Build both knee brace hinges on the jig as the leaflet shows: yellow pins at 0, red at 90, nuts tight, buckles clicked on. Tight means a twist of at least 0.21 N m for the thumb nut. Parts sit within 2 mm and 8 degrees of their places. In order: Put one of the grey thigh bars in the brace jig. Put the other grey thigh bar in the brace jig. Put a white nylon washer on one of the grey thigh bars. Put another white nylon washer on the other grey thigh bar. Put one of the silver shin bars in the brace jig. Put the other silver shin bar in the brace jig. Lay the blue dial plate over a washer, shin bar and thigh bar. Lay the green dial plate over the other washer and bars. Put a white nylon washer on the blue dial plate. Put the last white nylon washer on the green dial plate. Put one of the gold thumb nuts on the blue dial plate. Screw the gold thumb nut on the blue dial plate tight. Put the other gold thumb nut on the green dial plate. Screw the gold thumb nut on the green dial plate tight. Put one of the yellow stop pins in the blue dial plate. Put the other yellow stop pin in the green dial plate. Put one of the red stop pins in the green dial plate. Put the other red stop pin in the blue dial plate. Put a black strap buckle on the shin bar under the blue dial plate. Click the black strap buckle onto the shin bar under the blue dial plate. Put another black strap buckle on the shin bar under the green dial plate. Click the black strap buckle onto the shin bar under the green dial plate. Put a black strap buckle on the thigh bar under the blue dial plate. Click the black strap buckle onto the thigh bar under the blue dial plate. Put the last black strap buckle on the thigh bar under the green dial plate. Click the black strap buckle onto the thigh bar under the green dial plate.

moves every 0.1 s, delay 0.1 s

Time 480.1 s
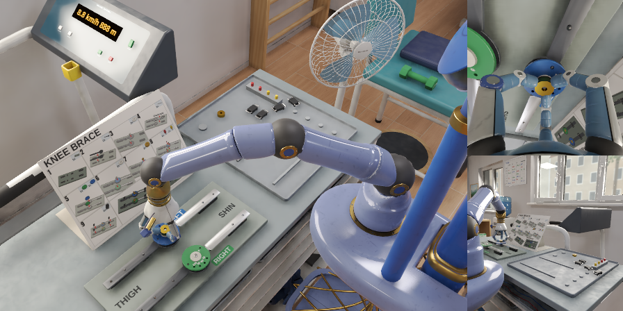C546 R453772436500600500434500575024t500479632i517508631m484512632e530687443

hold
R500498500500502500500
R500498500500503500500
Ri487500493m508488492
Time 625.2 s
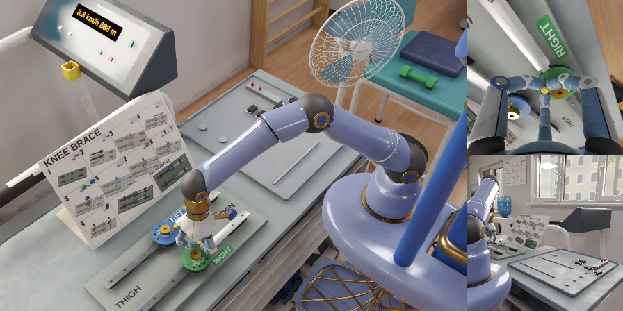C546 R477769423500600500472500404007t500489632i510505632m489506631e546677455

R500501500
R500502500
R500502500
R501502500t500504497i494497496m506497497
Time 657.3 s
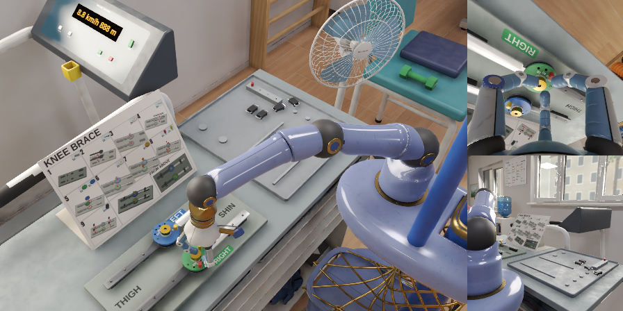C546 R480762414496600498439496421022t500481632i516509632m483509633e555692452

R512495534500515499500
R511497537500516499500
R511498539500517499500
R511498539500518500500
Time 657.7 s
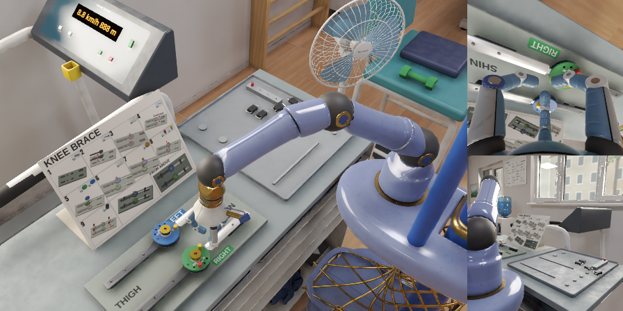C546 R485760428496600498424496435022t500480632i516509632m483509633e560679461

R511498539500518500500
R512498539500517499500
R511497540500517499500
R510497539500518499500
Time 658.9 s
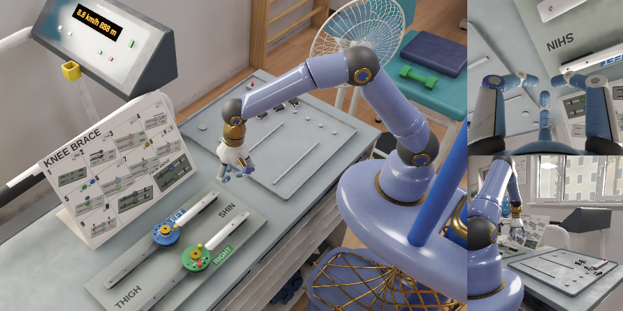C546 R499758480496600501401496511022t500480632i516509632m483509633e575661480

R509498539501517500500
R509498539500518500500
R508500541500518500500
R508501542500517501500
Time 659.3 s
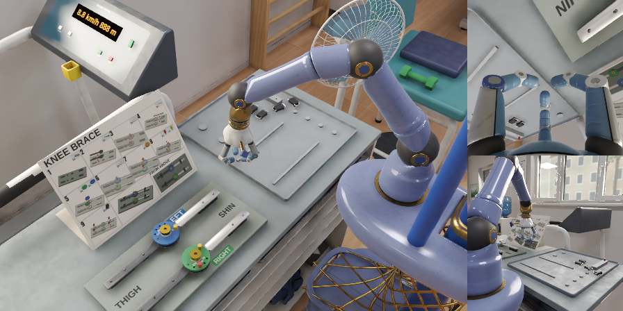C546 R504757497497600502407496537022t500480632i516509632m483509633e578659485

R508502543500517502500
R508502544501517502500
R506502543501517502500
R505502543500518503500
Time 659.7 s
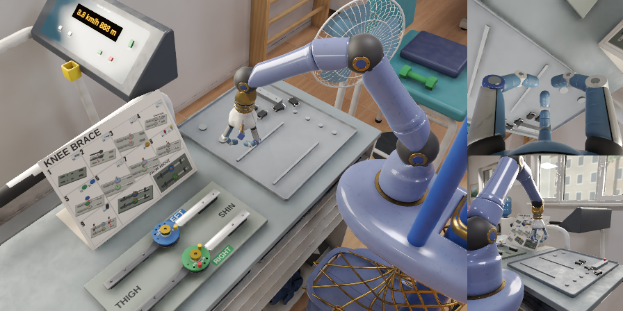C546 R507758516495600503420494560022t500480632i516509632m483509633e579659490

R506501542500517503500
R507501542501517503500
R506502542501517503500
R506503544500517503500
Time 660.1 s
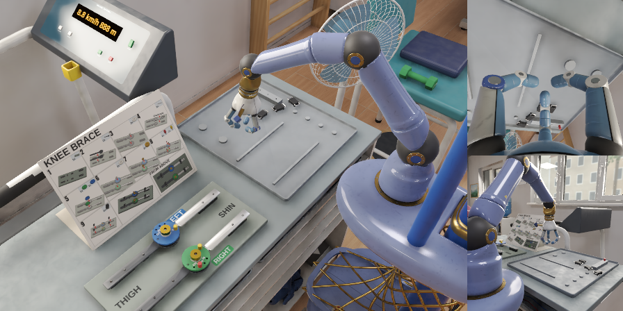C546 R510759534492600505439491579022t500480632i516509632m483509633e578661496

R507504544500517502500
R508504544501518502500
R506503542501518503500
R505502541501517503500
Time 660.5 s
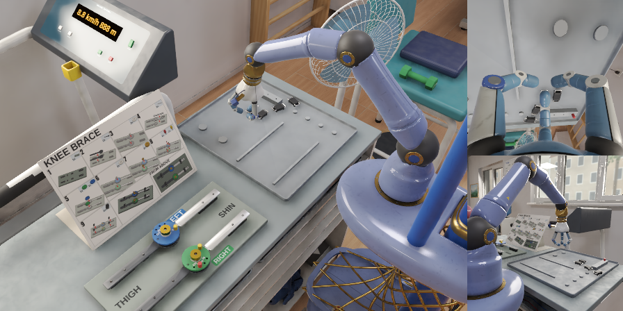C546 R513760553490599507462490592022t500480632i516509632m483509633e577665504

R506501542501517503500
R507501543501517503500
R507502543500517503500
R506503543500518503500
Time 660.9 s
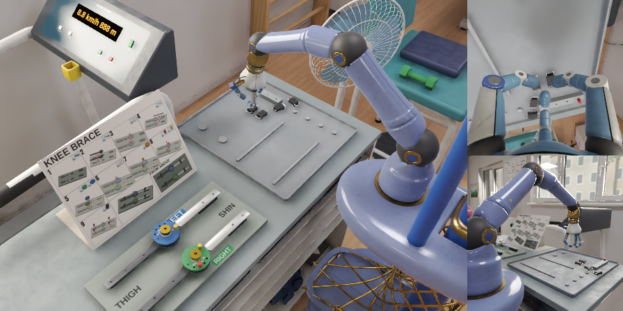C546 R515761571489599510488488599022t500480632i516509632m483509633e575670511

R506503544501518503500
R507503544501517503500
R507503542501515503500
R506504539501514503500
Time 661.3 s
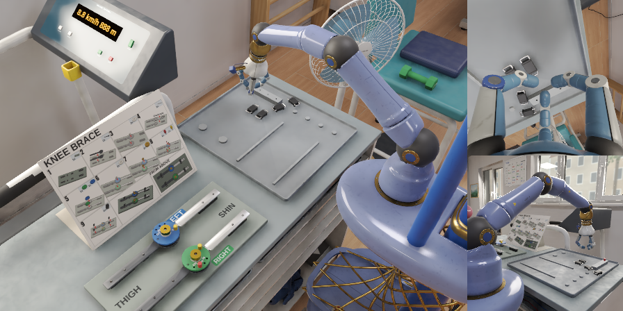C546 R518762590488598513515489598022t500480632i516509632m483509633e574680521

R504507532501511502500
R502509525500508501500
R500511520500505501500
R500513516501503501500
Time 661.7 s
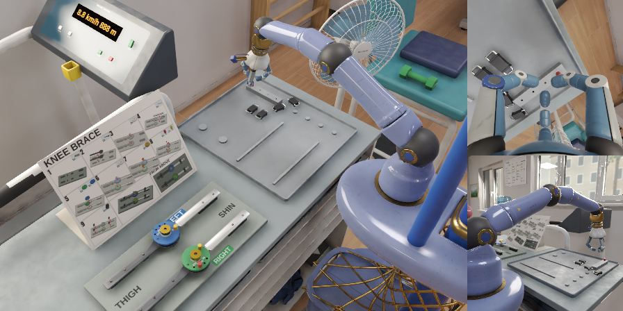C546 R519765604488598515532489594022t500480632i516509632m483509633e573692531

R501513515501502501500
R500511514500501501500
R500508512500501501500
R500505508
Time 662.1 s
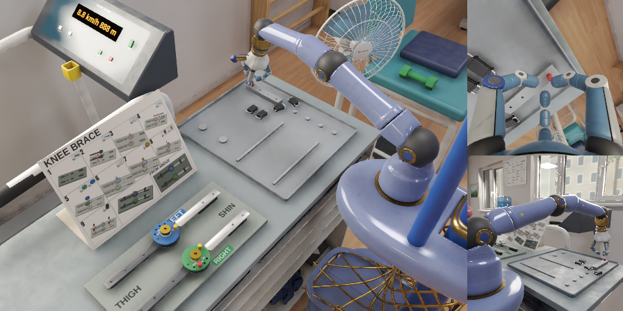C546 R519771611488598516535490593022t500480632i516509632m483509633e574703536

R500502504
hold
hold
hold
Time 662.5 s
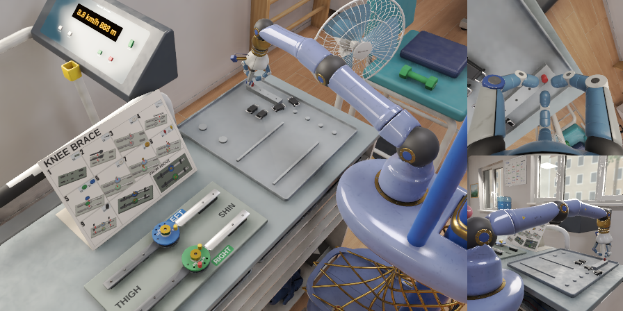C546 R519772613487598516536490593022t500480632i516509632m483509633e574707539

hold
R500501500
R500503500
R500505501
R500505502
R500505502
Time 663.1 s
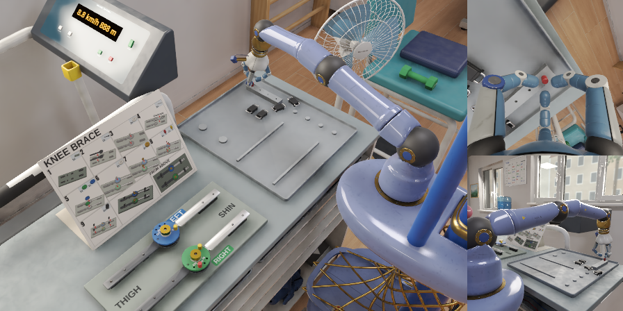C546 R519773614487598516536490593022t500480632i516509632m483509633e574708539

R500505501
R500506501
R500506501t500501500
R500505501
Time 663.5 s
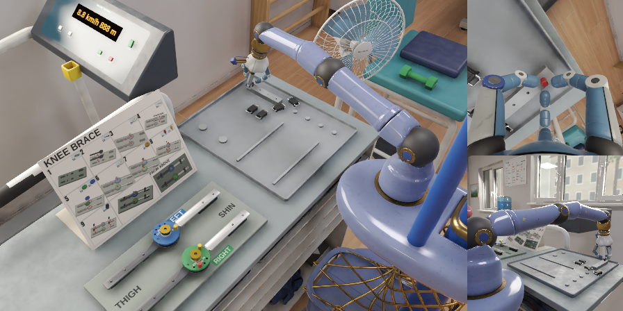C546 R519776614487598516536490593022t500480632i516509632m483509633e575710539

R500504500
R500504500
R499504500
R500503500
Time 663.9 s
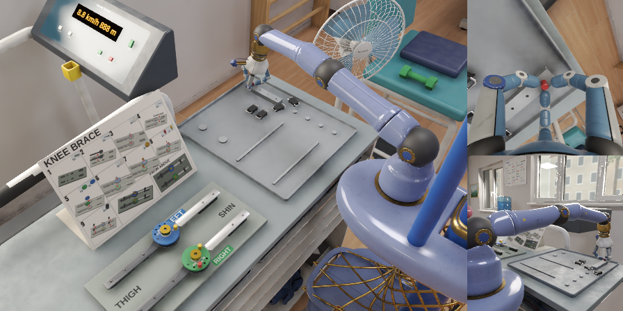C546 R519778614487598516536490593022t500481632i516509632m483509633e574711540

hold
R500500500
hold
hold
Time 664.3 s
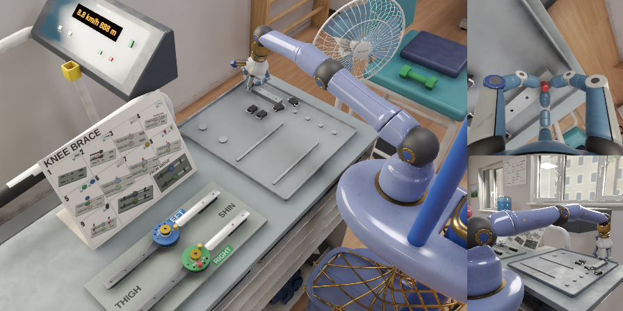C546 R519779615487598516536490593022t500481632i516509632m483509633e574712540

R500500500i499500500m501499499
R500501500t500502499i496498498m504498498
Rt500505500i496498500m504498500
Rm504498501
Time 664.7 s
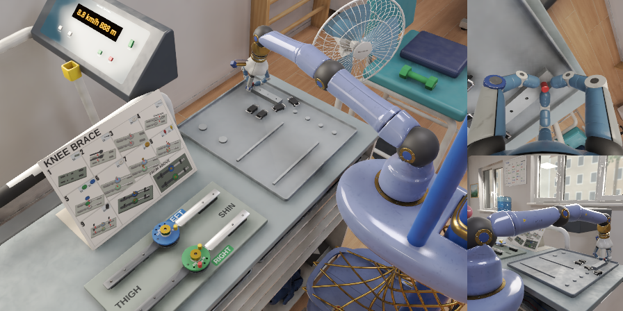C546 R519779615487598516536490593018t500482632i515509632m485508632e574712540

Rt500504501i497498501m503498501
Rt500504500i496498500m504498500
Rt500504500i496498500m505497500
Rt500499500i498499500m500500499
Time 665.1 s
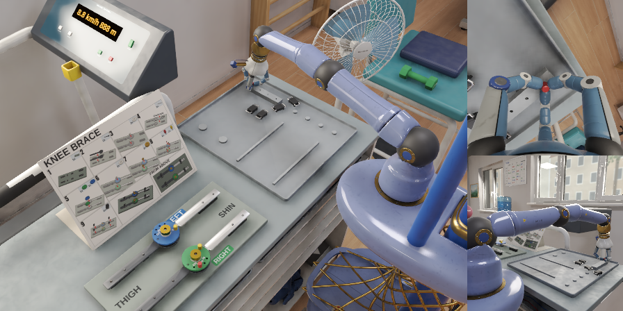C546 R519779615487598516536490593010t500487633i511507633m489507633e574712540

Rt500501498i498498498m503498497
Rt500504497i495497496m506497495
Rt500505497i494497495m507496495
Ri495497496
